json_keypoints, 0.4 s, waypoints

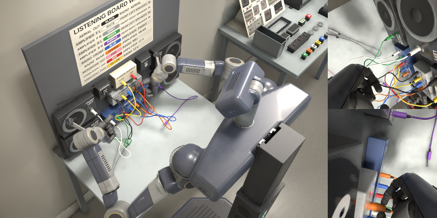R 621 -30 222, 46 82 -34, -9 -34 -94, 5, tips 16 32 107, 18 59 108, 6 46 62, -10 43 55, -22 42 51. L 495 212 345, 25 -96 -14, -15 -18 97, 12, tips 18 -28 106, 18 -67 108, 7 -44 74, -10 -40 66, -21 -39 59. Base. Camera -272 718 1571, 42 -45 -79, -71 -70 2
{"right": {"points": [565.5, -128.5, 263.3, 622.0, -25.9, 234.1, 619.8, -34.6, 210.4], "thumb": [16.4, 31.8, 106.9], "index": [18.4, 58.6, 108.5], "middle": [6.3, 45.6, 62.3], "ring": [-10.0, 43.4, 55.3], "little": [-21.8, 41.6, 50.7]}, "left": {"points": [464.8, 327.4, 360.9, 492.7, 209.6, 360.4, 497.6, 215.3, 328.9], "thumb": [17.7, -27.7, 106.1], "index": [17.7, -66.7, 107.9], "middle": [6.6, -43.6, 74.1], "ring": [-9.6, -39.9, 65.7], "little": [-21.2, -38.8, 59.3]}, "base": [0.0, 0.0, 0.000]}

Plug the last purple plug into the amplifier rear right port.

{"right": {"points": [546.7, -166.0, 269.5, 604.1, -62.5, 244.0, 601.3, -73.4, 213.8], "thumb": [16.9, 27.0, 106.3], "index": [17.6, 67.1, 107.6], "middle": [6.3, 43.3, 71.3], "ring": [-9.9, 40.6, 60.8], "little": [-21.3, 40.0, 55.3]}, "left": {"points": [444.1, 339.8, 295.9, 478.5, 224.1, 304.9, 479.8, 226.4, 273.0], "thumb": [17.6, -28.1, 106.0], "index": [18.0, -66.8, 107.1], "middle": [6.7, -43.4, 73.3], "ring": [-9.6, -40.8, 66.1], "little": [-21.0, -38.7, 59.3]}, "base": [0.2, 0.1, 0.000]}
